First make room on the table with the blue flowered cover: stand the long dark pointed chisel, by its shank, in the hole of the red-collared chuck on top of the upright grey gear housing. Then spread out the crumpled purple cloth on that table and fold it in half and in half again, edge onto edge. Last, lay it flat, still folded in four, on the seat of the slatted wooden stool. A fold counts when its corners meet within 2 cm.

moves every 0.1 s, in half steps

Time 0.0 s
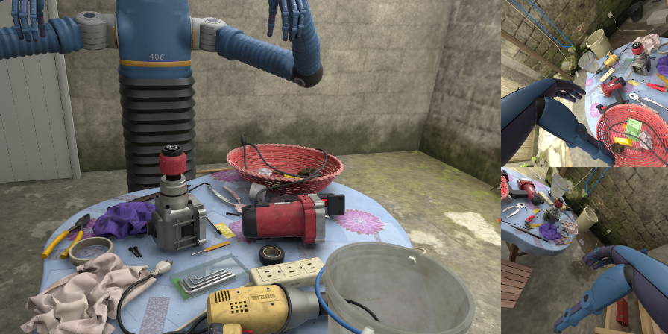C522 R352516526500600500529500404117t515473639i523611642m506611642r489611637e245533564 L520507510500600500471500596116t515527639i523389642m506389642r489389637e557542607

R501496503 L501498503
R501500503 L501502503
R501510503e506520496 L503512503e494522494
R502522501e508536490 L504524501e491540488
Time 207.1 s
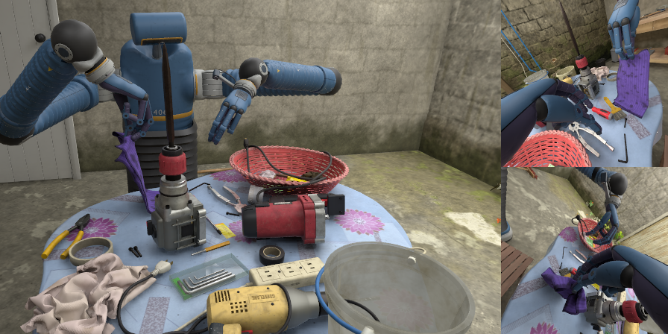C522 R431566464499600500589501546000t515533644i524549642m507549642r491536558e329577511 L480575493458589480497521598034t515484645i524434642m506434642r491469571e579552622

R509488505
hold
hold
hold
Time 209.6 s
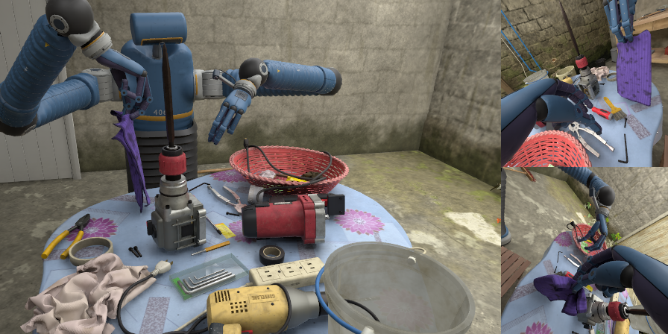C522 R430553464500600500589500546000t515533644i524549642m507549642r491536558e333569511 L480575493458589480497521598034t515484645i524434642m506434642r491469571e579552622

R462472488e478472503
R455476484e469468504
R454486481e473480503
R454488481e480492503
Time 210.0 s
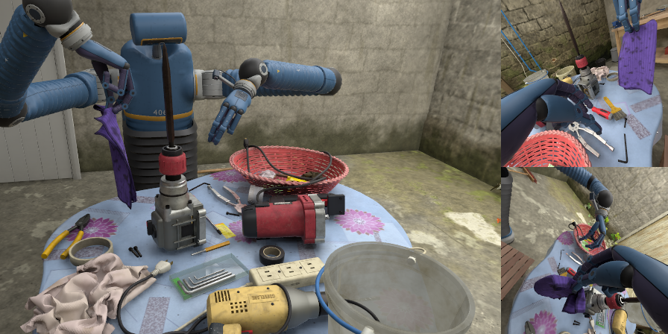C522 R423549460500600500589500546000t515533644i524549642m507549642r491536558e327563512 L480576493458589480497521598034t515484645i524434642m506434642r491469571e579552622

R456494482
R457498482
R461502484
R467502486
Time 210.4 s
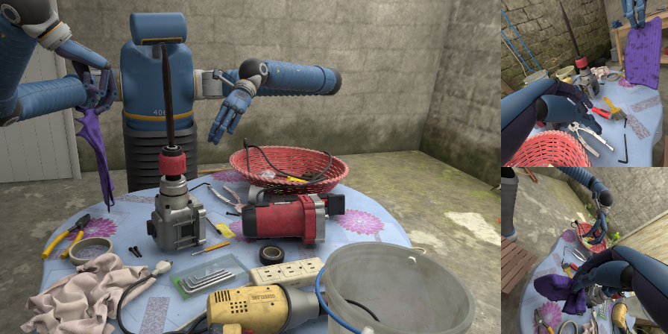C522 R413549456500600500589500546000t515533644i524549642m507549642r491536558e322563512 L480575493458589480497521598034t515484645i524434642m506434642r491469571e579552622

R478500490e493496502
R485498495e493490502
Re497494501
R496496501
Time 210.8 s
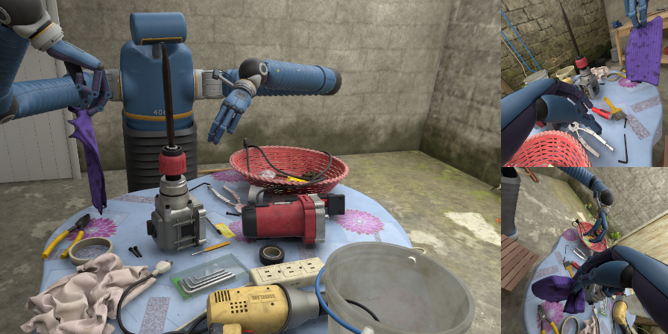C522 R411550454500600500589500546000t515533644i524549642m507549642r491536558e319562513 L480575493458589480497521598034t515484645i524434642m506434642r491469571e579552622

hold
hold
hold
hold
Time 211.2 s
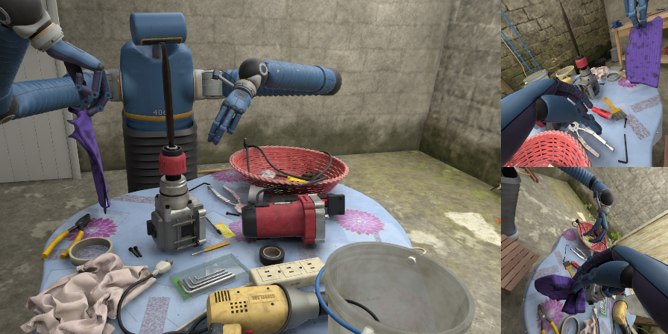C522 R411550454500600500589500546000t515533644i524549642m507549642r491536558e319562513 L480575493458589480497521598034t515484645i524434642m506434642r491469571e579552622

R499496504
hold
hold
hold
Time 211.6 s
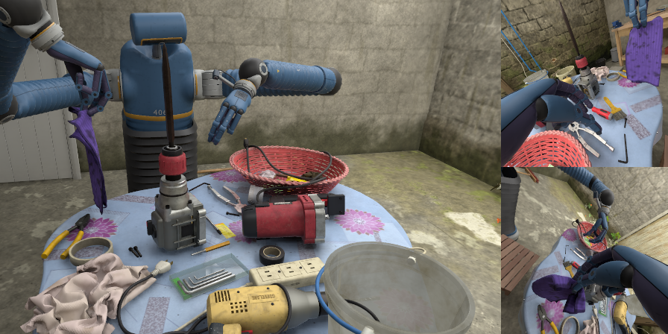C522 R411550454500600500589500546000t515533644i524549642m507549642r491536558e319562513 L480575493458589480497521598034t515484645i524434642m506434642r491469571e579552622

hold
hold
hold
hold
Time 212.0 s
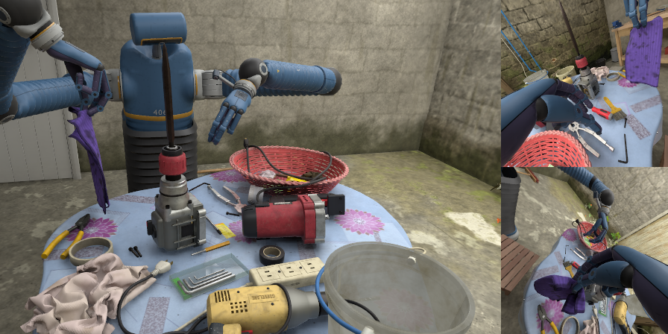C522 R411550454500600500589500546000t515533644i524549642m507549642r491536558e319562513 L480575493458589480497521598034t515484645i524434642m506434642r491469571e579552622

hold
R501500503
R506506506
R512514509
